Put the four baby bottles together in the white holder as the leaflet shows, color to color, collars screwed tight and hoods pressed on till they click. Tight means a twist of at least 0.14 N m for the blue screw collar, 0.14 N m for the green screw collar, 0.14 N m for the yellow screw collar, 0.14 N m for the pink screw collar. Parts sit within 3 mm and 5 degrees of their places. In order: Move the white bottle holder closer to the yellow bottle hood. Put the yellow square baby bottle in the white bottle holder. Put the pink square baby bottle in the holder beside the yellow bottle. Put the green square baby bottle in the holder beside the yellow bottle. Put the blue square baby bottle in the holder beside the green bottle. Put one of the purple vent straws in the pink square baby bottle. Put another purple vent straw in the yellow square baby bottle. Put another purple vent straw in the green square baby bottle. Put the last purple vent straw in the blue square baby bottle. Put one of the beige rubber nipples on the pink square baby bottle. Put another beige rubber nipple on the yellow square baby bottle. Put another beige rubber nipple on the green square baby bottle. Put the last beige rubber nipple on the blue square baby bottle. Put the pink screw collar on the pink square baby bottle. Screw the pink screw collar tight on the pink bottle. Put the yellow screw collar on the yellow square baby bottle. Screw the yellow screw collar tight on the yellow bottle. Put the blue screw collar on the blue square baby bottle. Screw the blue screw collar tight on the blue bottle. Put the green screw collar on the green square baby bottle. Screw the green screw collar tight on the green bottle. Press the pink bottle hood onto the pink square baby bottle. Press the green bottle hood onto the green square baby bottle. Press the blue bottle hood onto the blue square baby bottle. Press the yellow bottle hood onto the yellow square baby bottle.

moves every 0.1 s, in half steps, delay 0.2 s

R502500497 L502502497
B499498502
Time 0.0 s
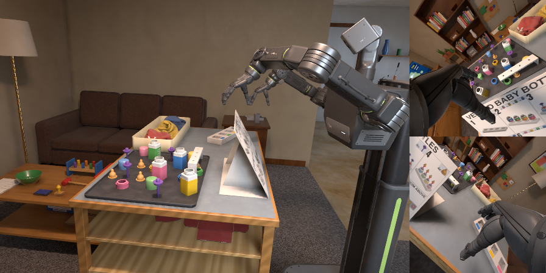C516 R582562646500600500400500498081t513490603i518589604m503589605r489590602l476588586e672552657 L537545539501600500600499503080t513510603i518411604m503410605r489410602l476412586e588504467

B496493507
L503500500 B493487514
R505502504 B489480521
B485472528
B482466534
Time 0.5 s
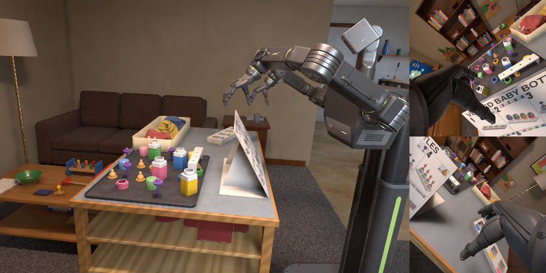C516 R581562647500600500400500494081t513490603i518589604m503589605r489590602l476588586e670552662 L539545539501600500600499507080t513510603i518411604m503410605r489410602l476412586e593504470

B480460540
B478455546
B475450551
B473446555
B472442558
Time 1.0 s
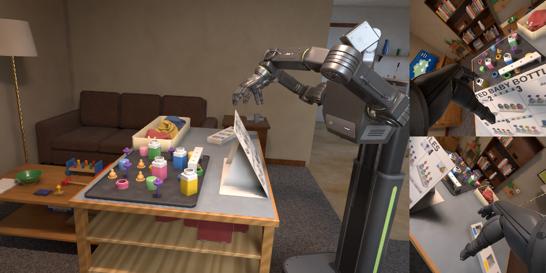C516 R574562654500600500402500481081t513490603i518589604m503589605r489590602l476588586e662552678 L548545541501600500598499520080t513510603i518411604m503410605r489410602l476412586e608504478

B471439561
B469437563
B469436565
B469435565
B469435565
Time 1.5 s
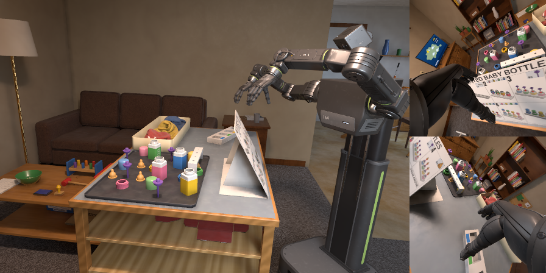C516 R562562663500600500409500459081t513490603i518589604m503589605r489590602l476588586e643552705 L562545547501600501591499542080t513510603i518411604m503410605r489410602l476412586e634504498

B469437563
B470439561
B472442559
B473445556
B475449551
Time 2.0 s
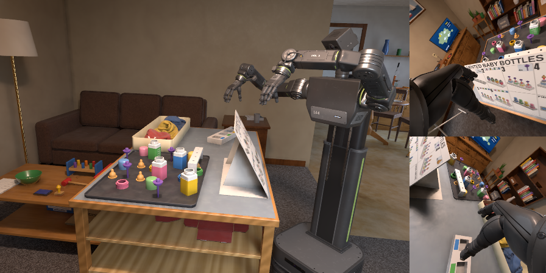C516 R548562669500600500421500439081t513490603i518589604m503589605r489590602l476588586e616552729 L575545556500600501579499562080t513510603i518411604m503410605r489410602l476412586e656504526

B477454546
B480460541
B482466536
B485472529
B488478522
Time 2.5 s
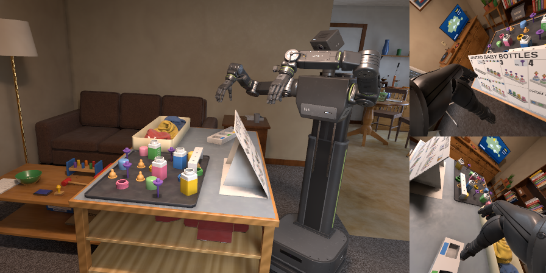C516 R536562671500600500433500426081t513490603i518589604m503589605r489590602l476588586e591552742 L583545565500600501566499575080t513510603i518411604m503410605r489410602l476412586e669504550

B492485515
B496492508
hold
hold
hold
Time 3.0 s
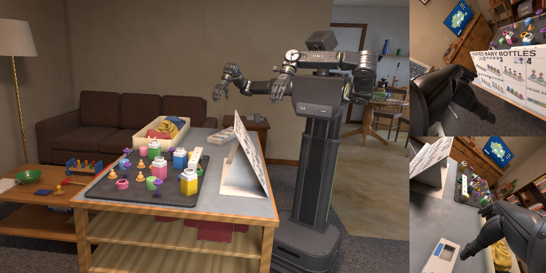C516 R532562672500600500438500422081t513490603i518589604m503589605r489590602l476588586e581552747 L585545568500600501562499579080t513510603i518411604m503410605r489410602l476412586e673504561

hold
hold
hold
hold
hold
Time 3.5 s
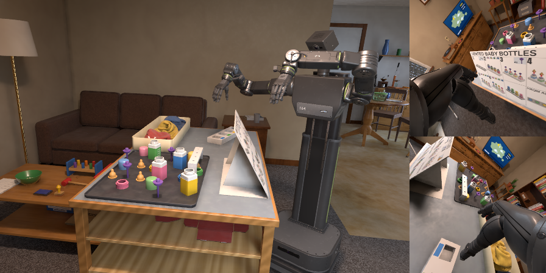C516 R532562672500600500438500422081t513490603i518589604m503589605r489590602l476588586e581552747 L585545568500600501562499579080t513510603i518411604m503410605r489410602l476412586e673504561

hold
hold
hold
R507508510t500505501i500495501m500494500r500495500l500496502
R510520523500498500500t500511501i500489501m500489500r500489500l500492504
R515542542500494500500t500511501i500487501m500488500r500488500l500492504
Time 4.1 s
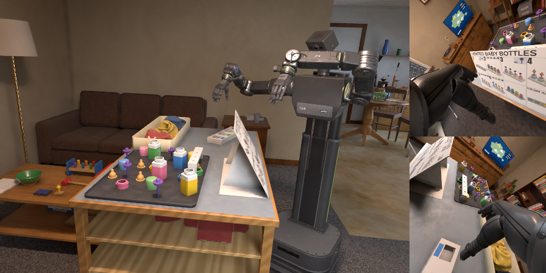C516 R532562671500600500438500422081t513490603i518589604m503589605r489590602l476588586e581552747 L585545568500600501562499579080t513510603i518411604m503410605r489410602l476412586e673504561

R522566560500492500500t500505500i500497500m500501500r500494500l500496502
R527584576500490500500t500514500i500495500m500497500r500495500l501495502
R531594584500490500500t500501500i500499500r500498500l501500500e600544534
R533598588500490500500t500502500i500497500r500497500l500497501e605544528
R533600591500490500500t500502500i500499500m500499500e603536521
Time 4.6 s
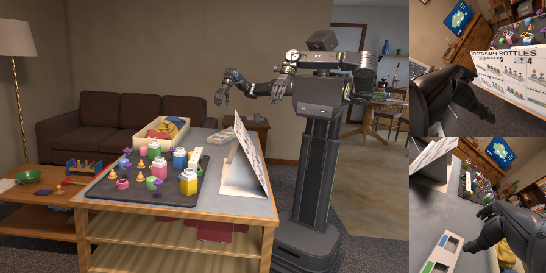C516 R535573682500600500441500419058t513506605i518576606m503579605r490576602l477578591e596560753 L585545568500600501562499579080t513510603i518411604m503410605r489410602l476412586e673504561

R532600593502490501500t501521498i500491500m500496500
R530600592502490501500t500499500i500499500m500498500
R527600586500490500500m500498500
R524598577500490500500
R519592560
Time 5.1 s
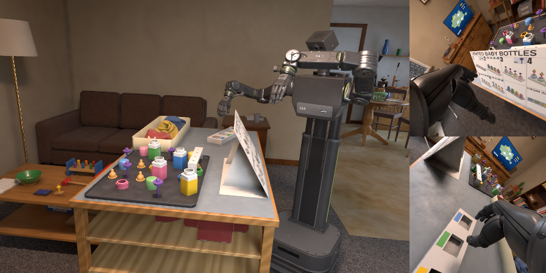C516 R541592699500600500447500415044t513516605i518570606m503574605r490574602l477576591e613567756 L585545568500600501562499579080t513510603i518411604m503410605r489410602l476412586e673504561

R516580545503496500500
R512562527
R507544513e510522490
R504526505e504526488
Re500524487
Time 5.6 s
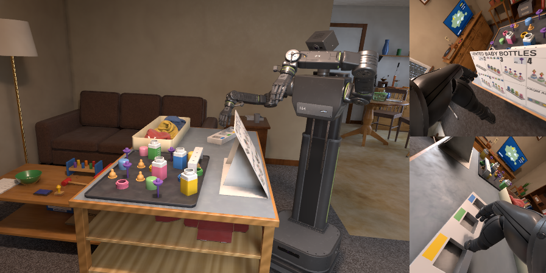C516 R544610711500600500451500413056t513505605i518573606m503574605r490574602l477576591e624573754 L585545568500600501562499579080t513510603i518411604m503410605r489410602l476412586e672504561

hold
R503502500
hold
hold
hold
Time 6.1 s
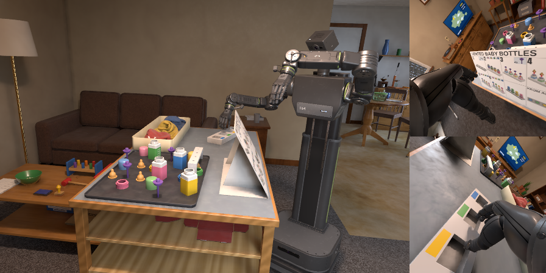C516 R544613712500600501451501413056t513505605i518573606m503574605r490574602l477576591e624577752 L585545568500600501562499579080t513510603i518411604m503410605r489410602l476412586e672504561

hold
hold
R504500501
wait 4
Rt500498500i500503500r500499500l500499500
Rt500494500i501508500m500504500r500486497l501494502
Rt500488499i502512499m501510500r501466482l503475499
Rt500487499i502512499m502514500r502463463l506458482
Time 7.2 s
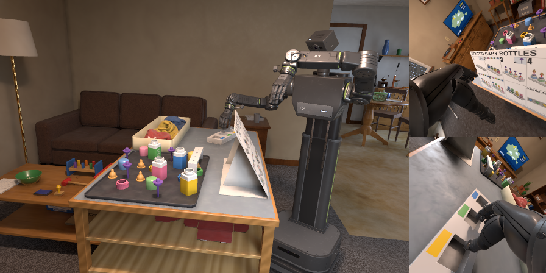C516 R545613712500600501451501413061t512503605i518577606m503575605r490570602l477574592e625577752 L585545568500600501562499579080t513510603i518411604m503410605r489410602l476412586e672504561

Rm502511500r502477460l505465462
Rt500495499r501493477l502485464
Rl499501480
Rr500500498l500502492
Rr500500496
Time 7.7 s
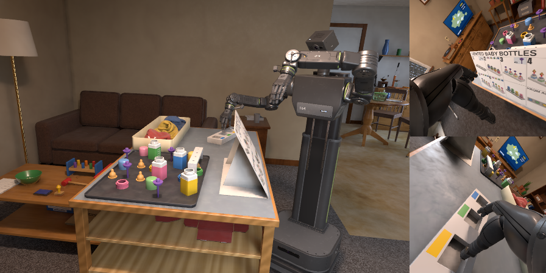C516 R545613712500600501451501413081t512490603i520589604m505589606r492533560l482531556e625577752 L585545568500600501562499579080t513510603i518411604m503410605r489410602l476412586e672504561

R503504500t500503501i500495501m500498500
R504514498t500508501i500489501m500492500l500500499
R505528496499500502500t500511501i500486501m500489500
R505536496t500511500i500494500m500489500
R505540496t500504500i500496500m500496500
